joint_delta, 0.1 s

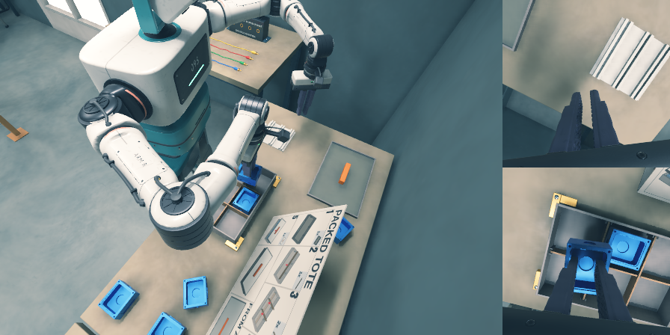R joints 99 36 -98 124 -85 83 -86, 341 -109 981, 0 0 -100, -11 -99 0, 25. L joints 95 47 -95 103 93 -88 -11, 461 217 983, 0 0 -100, -92 -40 0, 13. Torso joints 409. Base. Camera 438 -523 1629, -12 55 -83, 96 27 4

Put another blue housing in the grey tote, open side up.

R501504501503500500499504 L500496500498500499502501 B500500512
